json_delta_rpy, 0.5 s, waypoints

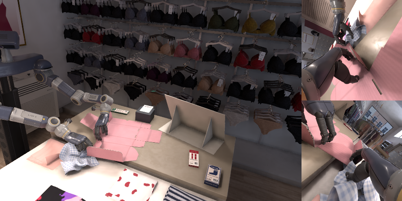R 709 -49 18, 33 10 -94, 90 28 34, 44, tips 15 20 124, 23 79 125, 7 78 124, -10 40 64, -21 39 58. L 698 120 23, 34 -8 -94, -12 98 -13, 64, tips 14 -7 124, 24 -87 125, 6 -87 126, -10 -40 66, -21 -39 60. Base. Camera 1460 -783 820, -40 82 -41, 88 46 7

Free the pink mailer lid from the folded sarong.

{"right": {"position": {"x": -2.7, "y": 0.1, "z": 0.9}, "rotation": {"roll": 0.0, "pitch": 0.1, "yaw": 0.0}, "grip": 0.04, "thumb": {"thumb_x": 0.5, "thumb_y": 19.9, "thumb_z": -3.3}, "index": {"index_x": -0.7, "index_y": -18.0, "index_z": -1.1}, "middle": {"middle_x": -1.0, "middle_y": -15.7, "middle_z": -1.2}, "ring": {"ring_x": 0.1, "ring_y": -0.1, "ring_z": -5.6}, "little": {"little_x": 0.6, "little_y": 0.5, "little_z": -4.6}}, "left": {"position": {"x": -0.9, "y": 0.7, "z": -10.4}, "rotation": {"roll": -1.0, "pitch": 0.6, "yaw": 0.1}, "grip": 0.70, "thumb": {"thumb_x": 10.0, "thumb_y": 3.0, "thumb_z": 0.8}, "index": {"index_x": -0.1, "index_y": 0.3, "index_z": 0.0}, "middle": {"middle_x": 0.0, "middle_y": -0.2, "middle_z": 0.0}, "ring": {"ring_x": -0.1, "ring_y": -0.1, "ring_z": -0.7}, "little": {"little_x": 0.5, "little_y": 0.2, "little_z": -0.7}}, "base": {"forward": -0.1, "left": -0.1, "turn_left": 0.0}}
